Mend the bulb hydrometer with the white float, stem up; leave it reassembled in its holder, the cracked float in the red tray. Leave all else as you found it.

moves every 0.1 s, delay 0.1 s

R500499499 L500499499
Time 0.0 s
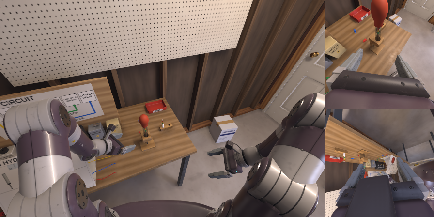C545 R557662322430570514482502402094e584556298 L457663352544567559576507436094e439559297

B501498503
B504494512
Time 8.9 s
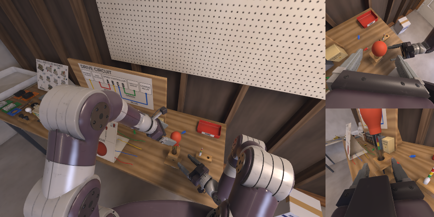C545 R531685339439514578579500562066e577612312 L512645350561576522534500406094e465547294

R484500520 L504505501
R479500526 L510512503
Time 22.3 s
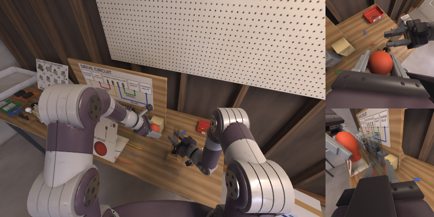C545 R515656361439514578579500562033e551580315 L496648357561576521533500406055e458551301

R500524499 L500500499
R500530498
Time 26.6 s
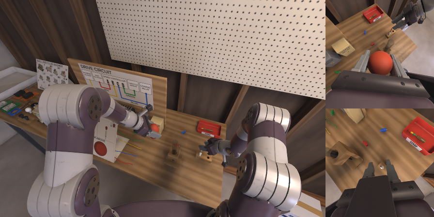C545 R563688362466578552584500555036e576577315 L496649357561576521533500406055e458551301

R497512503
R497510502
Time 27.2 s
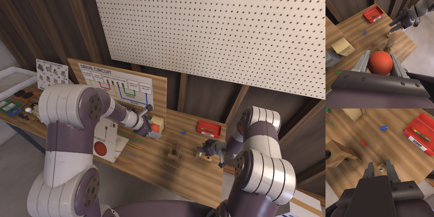C545 R562695364466578552584500555036e575583318 L496649357561576521533500406055e458551301

R500499499500500500470
hold
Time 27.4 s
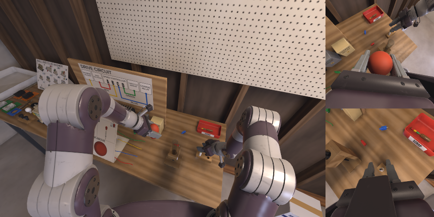C545 R562695364466578552584500555036e575584318 L496649357561576521533500406055e458551301

hold
hold
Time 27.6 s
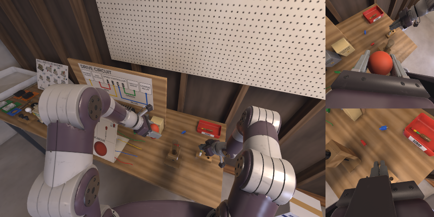C545 R562695364466578552584500555007e576583318 L496649357561576521533500406055e458551301

hold
R499499499500500500497
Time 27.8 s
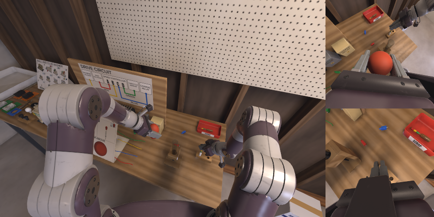C545 R562695364466578552584500555006e576583318 L496649357561576521533500406055e458551301

hold
R500499499501500500505
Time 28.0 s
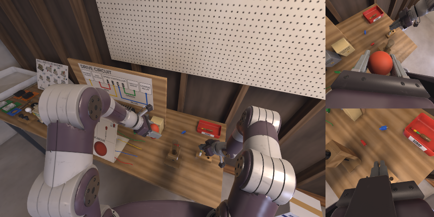C545 R562695364466578552584500555006e575583318 L496649357561576521533500406055e458551301

hold
R499499499500500500500
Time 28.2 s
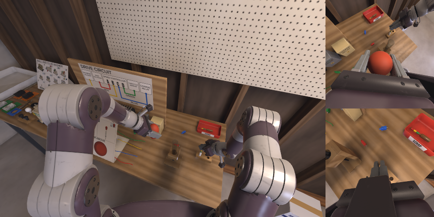C545 R562695364465578553584500555006e576584318 L496649357561576521533500406055e458551301

R499499499
hold
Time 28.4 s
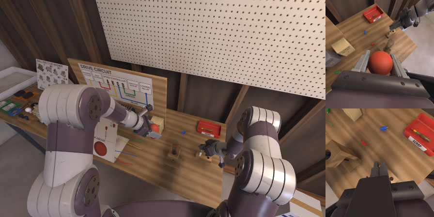C545 R562695364465578553584500555006e576584318 L496649357561576521533500406055e458551301

hold
R500492499
R499483499
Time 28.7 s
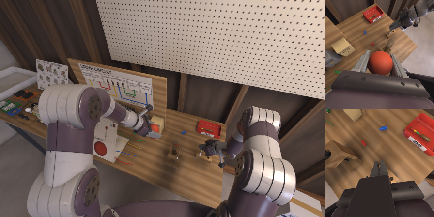C545 R562695364465578552584500555006e576584318 L496649357561576521533500406055e458551301

R498472499500499500500
R497463499500497500500
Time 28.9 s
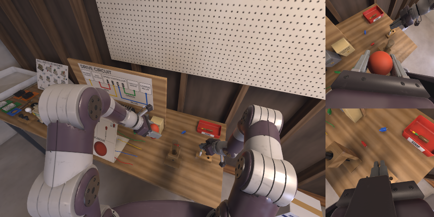C545 R562691364466578553584500555006e575580317 L496649357561576521533500406055e458551300

R497455499500495500500
R496451499500494500500
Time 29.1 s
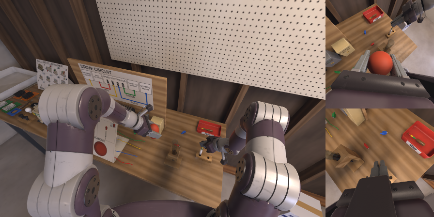C545 R562684364465578552583500556006e574574314 L496649357561576521533500406055e458551301

R495449498500493501500
R494449498500493501500
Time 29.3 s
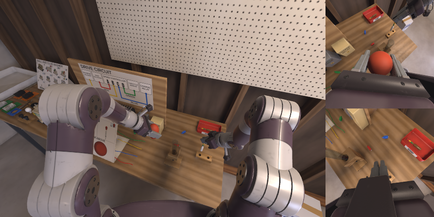C545 R561673364463578551581499559006e572565309 L496649357561576521533500406055e458551301

R492450498499493500500
R489451498499492500500
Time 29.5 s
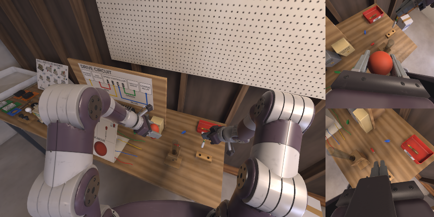C545 R560662364461578549578499563006e570558304 L496649357561576521533500406055e458551301

R483454497500491501500
R477457495500491501500
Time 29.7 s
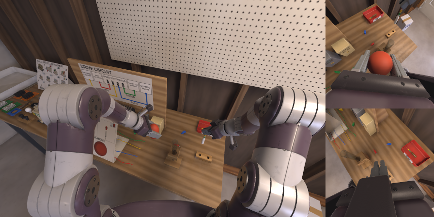C545 R558652364458578547574499567006e567551299 L496649357561576521533500406055e458551301

R469463494500491500500
R463470493500491500500
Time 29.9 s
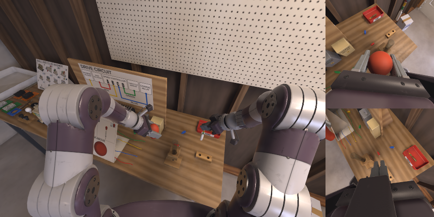C545 R553642363455578544570500572006e563547294 L496649357561576521533500406055e458551301

R458479492500491501500
R454488491500491501500
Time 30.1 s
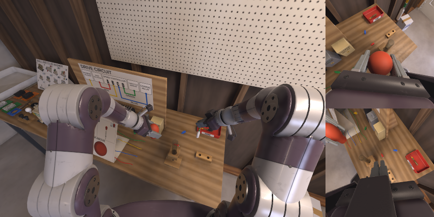C545 R545636361453578541565499576006e559544290 L496649357561576521533500406055e458551301

R453495491500492501500
R454499491500493501500
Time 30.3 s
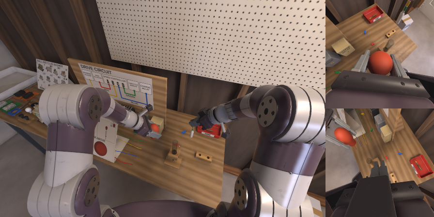C545 R538634360451578539561499579006e556543287 L496649357561576521533500406055e458551301

R461502492500495500500
R469503493500496500500
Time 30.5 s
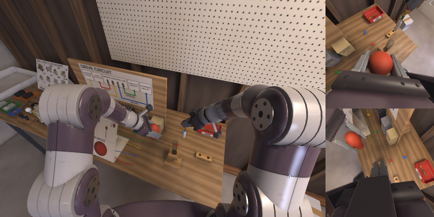C545 R526633358448578535556499583006e553542287 L496649357561576521533500406055e458551301

R482501496
R494500498500499501500
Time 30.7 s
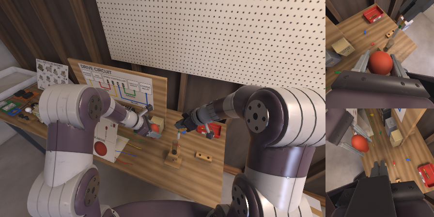C545 R519634357448578534554499584006e550542287 L496649357561576521533500406055e458551301

hold
hold
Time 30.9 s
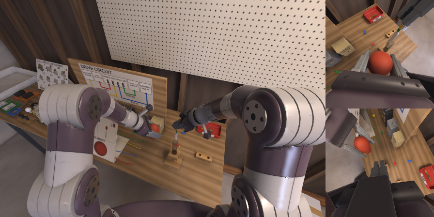C545 R517634356447578533553500585006e550542287 L496649357561576521533500406055e459551301

hold
hold
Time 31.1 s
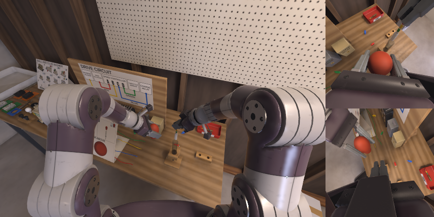C545 R517634356447578533553500585006e550542287 L496649357561576521533500406055e458551301

R499503497
R499509495
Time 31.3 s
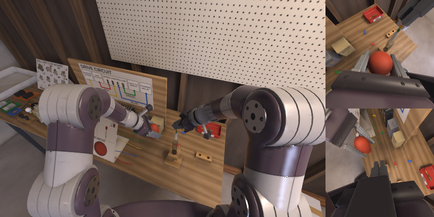C545 R517634356447578533553500585006e550542287 L496649357561576521533500406055e458551301

R499520495
R500530497
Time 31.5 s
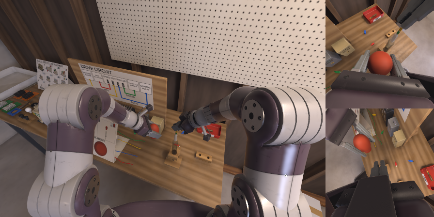C545 R517637356447578533553500585006e550543288 L496649357561576521533500406055e458551301

R500536498
R501536498
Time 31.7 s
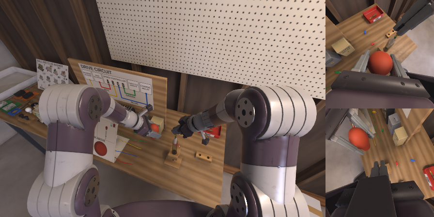C545 R517645355446578533553500585006e550545292 L496649357561576521533500406055e458551301

R501533497
R500527498
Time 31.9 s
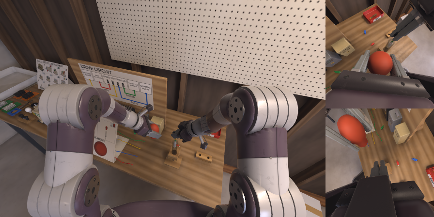C545 R517653355446578533553500585006e550549298 L496649357561576521533500406055e458551301

R500518498
R500510498500500500515
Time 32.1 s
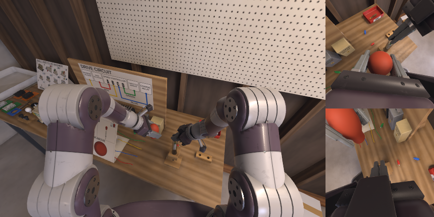C545 R517659355447578533553500585006e549553302 L496649357561576521533500406055e458551301

R500504498500500500514
hold
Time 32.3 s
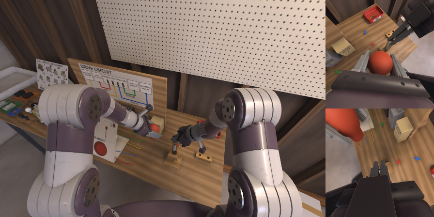C545 R517660355446578533553500585021e549555303 L496649357561576521533500406055e458551301

hold
hold
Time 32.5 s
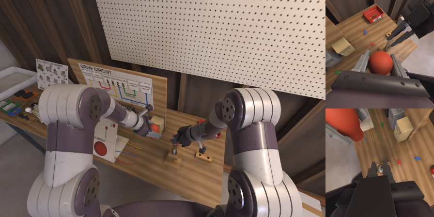C545 R517660355446578533553500585020e549555304 L496649357561576521533500406055e458551301

hold
hold
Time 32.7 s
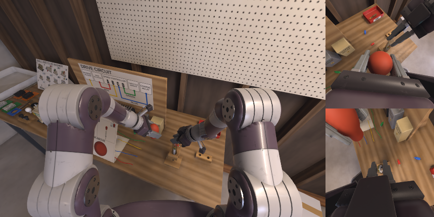C545 R517660355447578533553500585020e549555304 L496649357561576521533500406055e458551301

R501498499
R504495497
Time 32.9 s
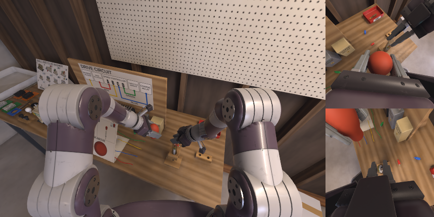C545 R517660355447578533553500585020e549555304 L496649357561576521533500406055e458551301

R509491493500500500540
R520489486500500500540
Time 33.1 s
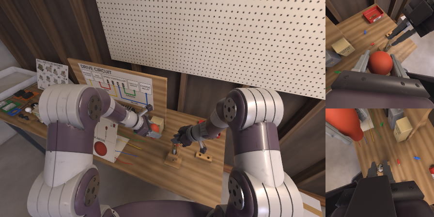C545 R518659354447578533553500585020e550554303 L496649357561576521533500406055e458551301

R529490481500500500540 L502499498
R535493477 L511499498
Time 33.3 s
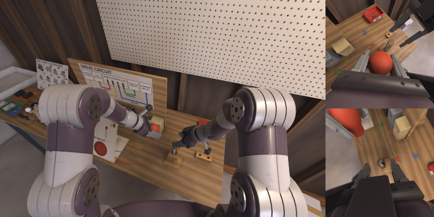C545 R524657351447578534553500585072e552552300 L497649357561576521533500406055e459551301

R537496476 L521499497
R531498480 L533499496
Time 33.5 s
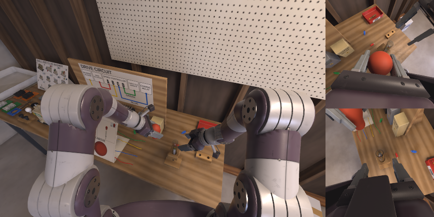C545 R531655346446577534553500585072e556550297 L500649357561576521533500406055e460551301

R522499485 L543499495
R511500492 L545501494
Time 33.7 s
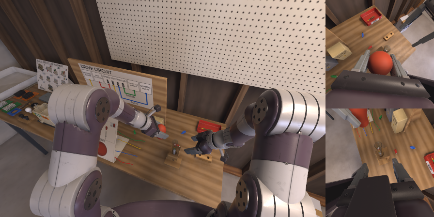C545 R537655342446577534553500585072e560549294 L508649356560577521533500406055e463551301

L541504494
R500500499 L531510495
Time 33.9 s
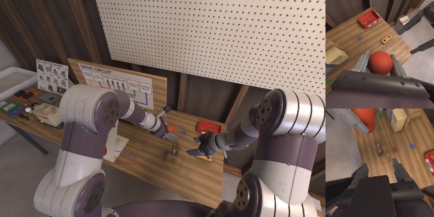C545 R539655341446578533553500585072e561549293 L517649355560577521533500406055e467552300

L519515496
L508513498
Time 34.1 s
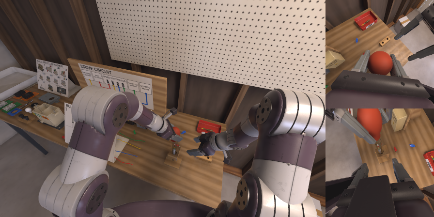C545 R539655341447578533553500585072e561549293 L523652355560577521533500406055e472553301

L502510498
hold
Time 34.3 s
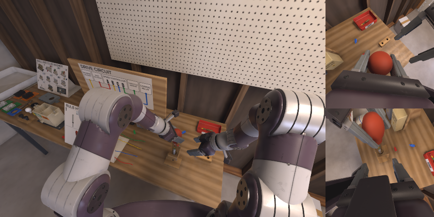C545 R539655341447578533553500585072e561549293 L525655354561577521533500406055e473555303

hold
L499499499
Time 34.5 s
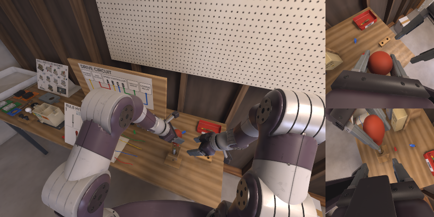C545 R539655341447578533553500585072e561549293 L525656354561576521533500406055e474556303

hold
R499499499
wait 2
L498500499
L498501500
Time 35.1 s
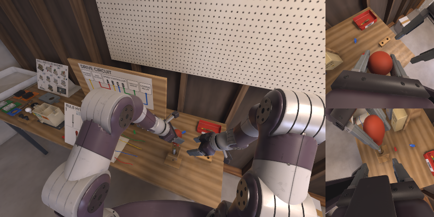C545 R539655341447578533553500585072e561549293 L525656354561576522533500406055e474556303

L499502500
L499504499
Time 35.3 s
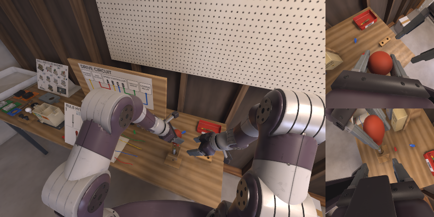C545 R539655341447578533553500585072e561549293 L525657355561576521533500406055e474557304

L499507498
L499508499
